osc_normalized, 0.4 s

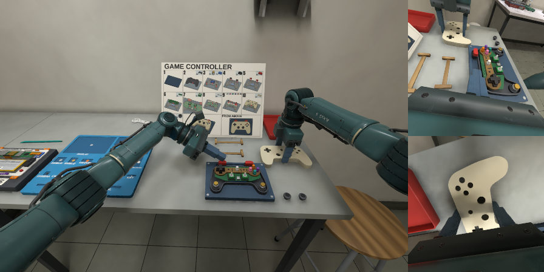R 621 -284 16, 0 0 -100, -100 4 0, 69. L 562 -58 47, -20 -85 -48, -97 24 -1, 0. Base. Head 0 36. Camera 116 0 448, 81 0 -58, 0 -100 0

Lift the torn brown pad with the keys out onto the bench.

[0.002, 0.003, -0.001, 0.000, 0.000, 0.000, -0.57, 0.000, 0.000, 0.000, 0.000, 0.000, 0.000, 0.99, 0.000, 0.000, 0.000, 0.000, 0.000]
